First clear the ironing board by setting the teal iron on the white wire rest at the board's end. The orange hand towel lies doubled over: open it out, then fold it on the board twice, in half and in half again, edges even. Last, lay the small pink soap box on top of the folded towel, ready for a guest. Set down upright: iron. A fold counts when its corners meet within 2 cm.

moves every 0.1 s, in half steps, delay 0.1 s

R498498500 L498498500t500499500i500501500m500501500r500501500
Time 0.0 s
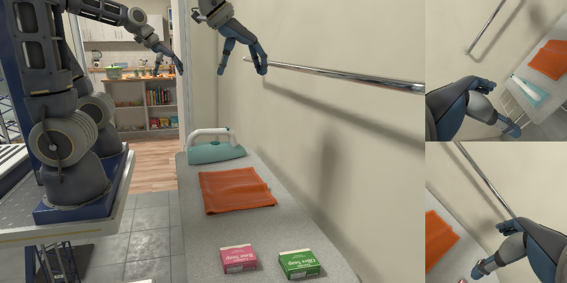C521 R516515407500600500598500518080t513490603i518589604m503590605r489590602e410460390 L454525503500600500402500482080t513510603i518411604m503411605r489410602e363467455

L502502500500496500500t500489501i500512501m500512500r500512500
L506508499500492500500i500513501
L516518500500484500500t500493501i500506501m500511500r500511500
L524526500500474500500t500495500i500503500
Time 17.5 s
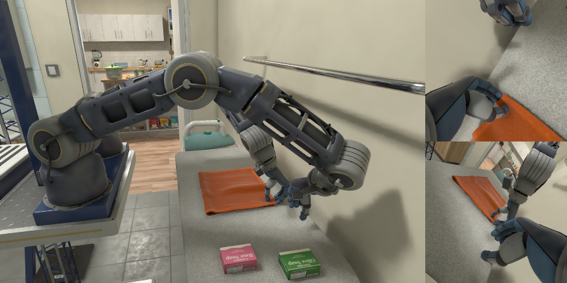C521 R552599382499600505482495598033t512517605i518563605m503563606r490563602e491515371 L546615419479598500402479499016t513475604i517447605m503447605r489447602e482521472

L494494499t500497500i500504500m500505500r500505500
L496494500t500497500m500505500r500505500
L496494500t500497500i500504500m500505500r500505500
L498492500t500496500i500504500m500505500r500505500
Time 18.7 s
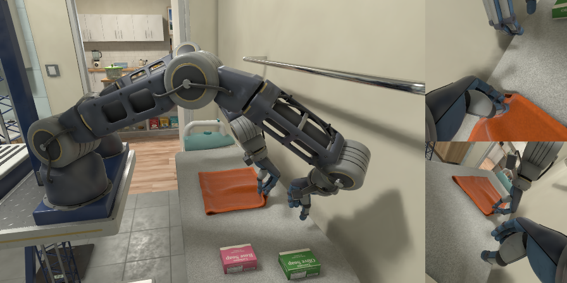C521 R552598382499600505482495598033t512517605i518563605m503563606r490563602e491515371 L538607420479598500402479499002t514472606i518456606m503459607r489462603e478513475

L478480502t500480493i499509496
L488488503t500481494m501506497
L494494501
hold
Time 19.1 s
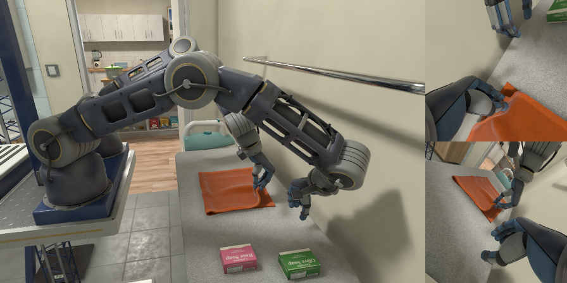C521 R552599382499600505482495598033t512517605i518563605m503563606r490563602e491515371 L534604421479598500402479499000t515469605i518455606m502459607r489462603e476508476

hold
R493498505i500499500m500499500r500499500 L489488505t500481493i499512496m501507496
R489500513 L481476510t500480492
R484502523 L468458517
R479504530 L455444524t499479492i497513495
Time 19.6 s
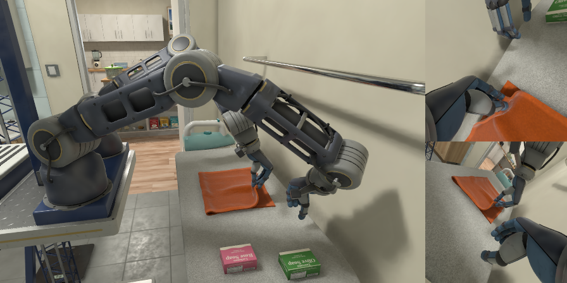C521 R552599383499600505482495598033t512517605i518562605m503562606r490562602e491514371 L533602421479598500402479499000t515469606i519455606m502459606r489462603e474506477

R475502534 L447440531500496500500m502507497e449442531
R474502536 L440444536500494500500e443442529
R476504540 L436452542500490498500e437440524
R478508542 L433458544500486498500t500479492e434440516
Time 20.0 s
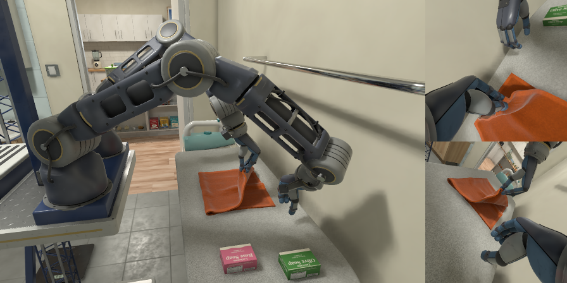C521 R547600390499600505482495598032t512517605i518562605m503562606r490562602e489509374 L522590428480598500402480497000t515469606i517455606m503460606r489462603e463494482

R479512552498500500500 L433464544500482498500e435444510
R482516563496500500500 L440470540500482498500e437450504
R483520571494500497500 L453478532500488498500e450464501
R485524571494500497500 L468484521500492498500
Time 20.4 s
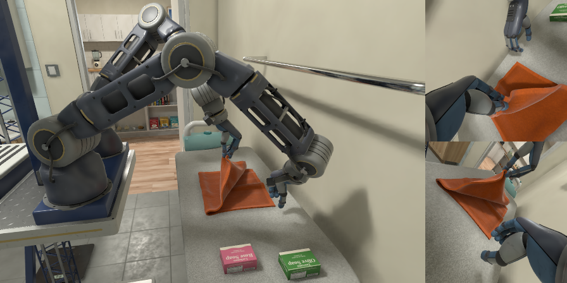C521 R543603401499600504482496598032t512517605i518562605m503562606r490562602e488506379 L509582437482598497403482486000t515469606i517455606m504460607r489462603e449481485

R485528567 L483490510
R486532557498500500500
R490534539498500500500e511518527
R494534523
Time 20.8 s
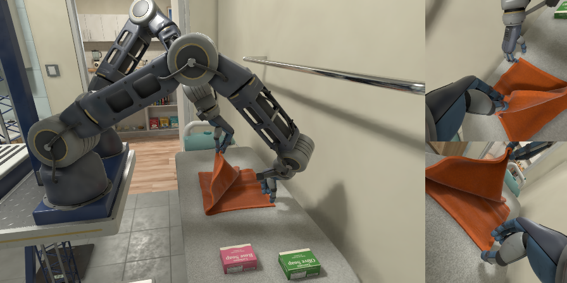C521 R541609415500600501482500598032t512517605i518562605m503562606r490562602e489507386 L505580440483598497403483482000t515469606i517455606m504460607r489462603e444478484

R497526510
R498514504
R498504500
R498500500
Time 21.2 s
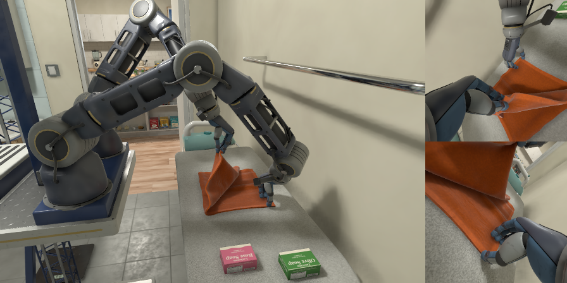C521 R540615418500600500482500598032t512517605i518562605m503562606r490562602e491510389 L505580440483598497403483482000t515469606i517455606m504460607r489462603e444478484

Rt500506500i500495500m500494500r500495500
hold
Ri500495500m500494500r500495500
Rt500505500i500495500m500494500r500494500
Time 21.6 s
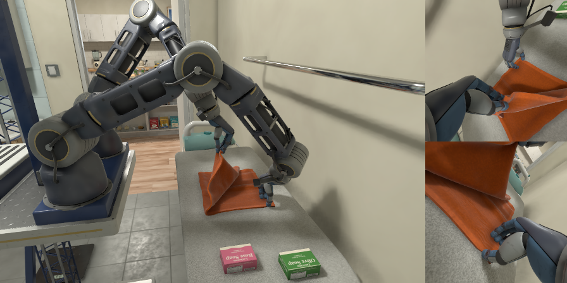C521 R540615419500600500482500598025t512520605i518558605m503558606r490559602e491510388 L505580440483598497403483482000t515469606i517455606m504460607r489462603e444478484

Rt500505500i500495500m500494500r500495500
Rt500505500i500495500m500494500r500494500
Rt500505500i500495500m500494500r500494500
Rt500506500i500495500m500494499r500494500
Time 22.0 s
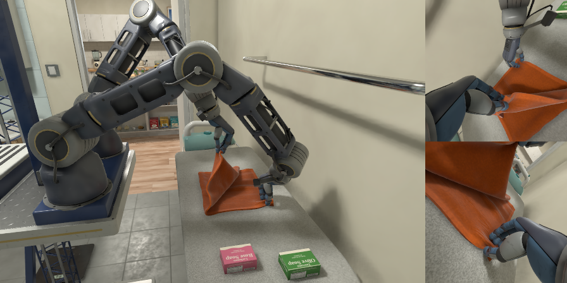C521 R540615418500600500482500598015t512525605i518554605m503552606r490553602e491510388 L505580440483598497403483482000t515469606i517455606m504460607r489462603e444478484

Rt500506500i500495500m500493499r500494500
Rt500506500i500494500m500493499r500494500
Rt500507500i500494500r500494500
Rt500508499i500493499m500493499r500494500
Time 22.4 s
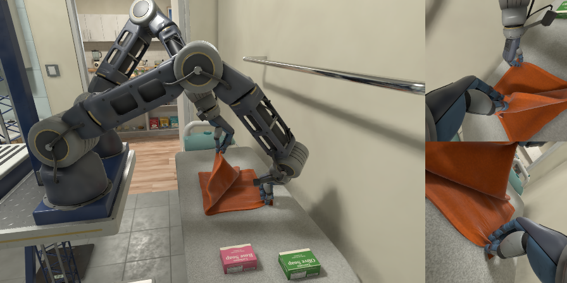C521 R540615418500600500482500598004t513530605i518548606m503546606r490545603e491510388 L505580440483598497403483482000t515469606i517455606m504460607r489462603e444478484

Rt500504499i500492498m500492499r500495499
Rt500505498m500496498
Rt500514496i499493498m501496497
Rt501521494i499491497m501495497r500499500
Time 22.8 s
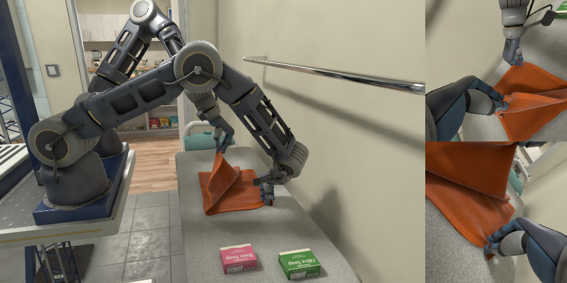C521 R540615418500600500482500598002t513529606i518545606m503543607r489539602e491510388 L505580440483598497403483482000t515469606i517455606m504460607r489462603e444478484

Rt502525491i498488495m501493496
hold
hold
Rt502523492
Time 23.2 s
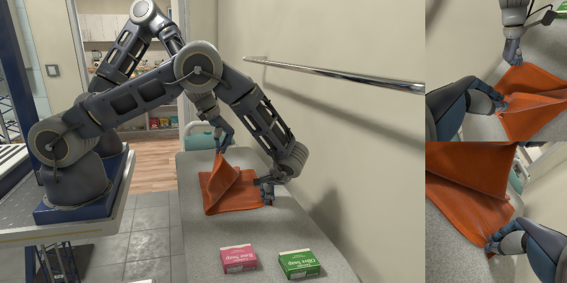C521 R540615418500600500482500598001t513531606i518545606m503544607r489538602e491510388 L505580440483598497403483482000t515469606i517455606m504460607r489462603e444478484

hold
hold
R498498500
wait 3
R498498500
hold
R498496500
R494488501500504500500
R488476503500508500500
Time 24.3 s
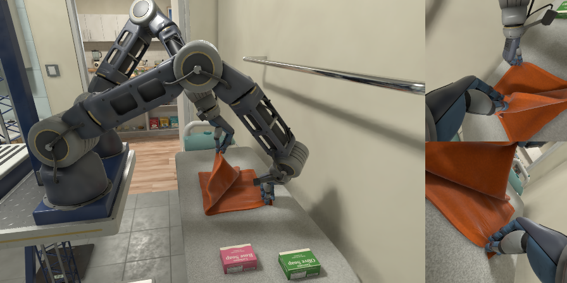C521 R540615418500600500482500598000t512533606i516546606m503545607r489538602e491510388 L505580440483598497403483482000t515469606i517455606m504460607r489462603e444478484

R481464506500514500500
R477456508500516500500
R481458506500514500500
R485468505500512500500
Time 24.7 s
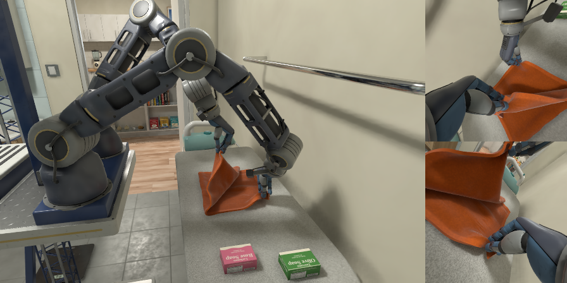C521 R537608419500600500490500600000t512533606i516546606m503545607r489538602e487502388 L505580440483598497403483482000t515469606i517455606m504460607r489462603e444478484

R492484501
hold
R498498500
hold
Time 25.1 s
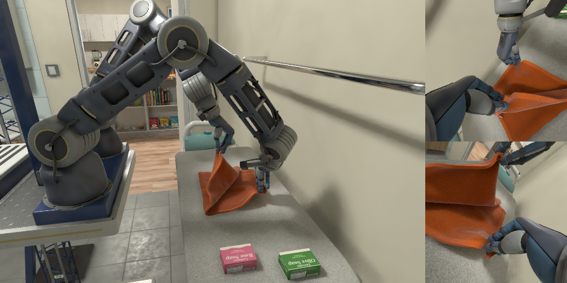C521 R535604420500600500496500600000t512533606i516546606m503545607r489538602e484498388 L505580440483598497403483482000t515469606i517455606m504460607r489462603e444478484

R496496500 L498498502
R492490495500506500500 L493494507
R485480490498512500500 L486488515
R471466485496522500500 L477478526500500502500
R462454478496530502500 L468472537500500504500
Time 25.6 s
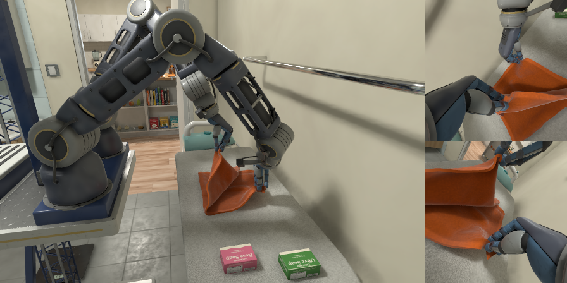C521 R533602419500600499502501600000t512533606i516546606m503545607r489538602e482496388 L503579442483598497403483482000t515469606i517455606m504460607r489462603e442477485

R456446474496534502500 L463466545500500504500e438476514
R452444473496536502500 L463464547500500504500e434476516
R452442473496536502500 L463466549500500504500e432478513
R453442471494538503500 L461466546500500504500e432482513
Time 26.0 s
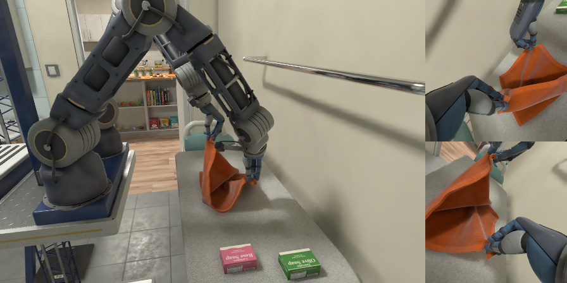C521 R525592414499600496523504597000t511533606i516546606m503545607r489538602e470483386 L497573450480598497404480482000t515469606i517455606m504460607r489462603e429471487

R453444471494538503500 L461464546500500504500e434488520
R452444473494536501500 L463464549500500504500e435494528
R452446473496536502500 L463468549500500504500e436502534
R454448473496536504500 L461470548e440510540
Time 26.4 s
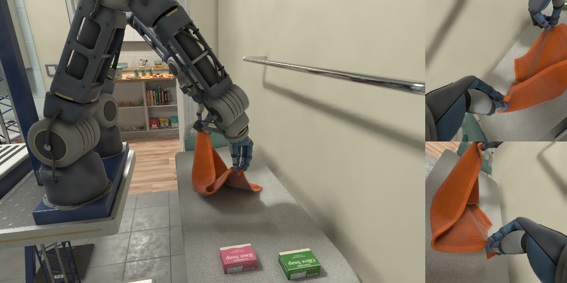C521 R514579407495600493552509585000t511533606i516545606m503545607r489538602e453471388 L489565461477597496404477482000t515469606i517455606m504460607r489462603e415468491

R455454471493536505500 L461474548500498504500
R455460471493536507500 L463480547
R454464473495536508500 L463486547500500504500
R455466471495538508500 L463488547
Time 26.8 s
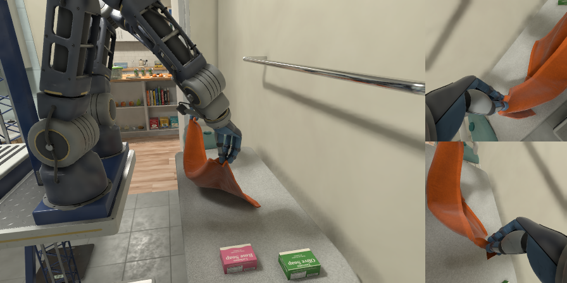C521 R504570401489599491572514568000t510533606i516545606m503545607r489538602e437464390 L481560471475597496405475482000t515469606i517455606m504460607r489462603e402471499

R455468471495538510500 L463488547500500504500
R457468472495536510500 L463488547
R457466472495536510500 L463486545500500502500
R455466471495536510500 L461486544500500502500
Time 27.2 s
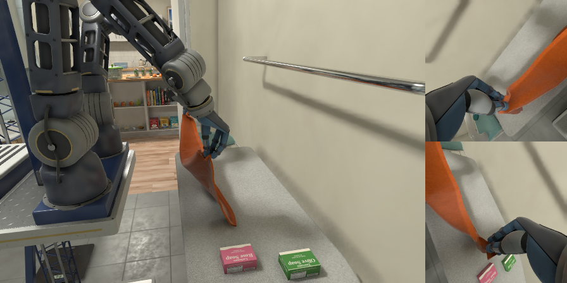C521 R495563396481598492586521546000t510533606i516545606m503545607r489538602e422461390 L474558482473596495405473482000t515469606i517455606m504460607r489462603e391475507

R455468471495536510500 L463488545500500504500
R460472474493534507500 L468490541
R470478481495526506500 L475492530500500502500
R479484486498516504500 L482494518
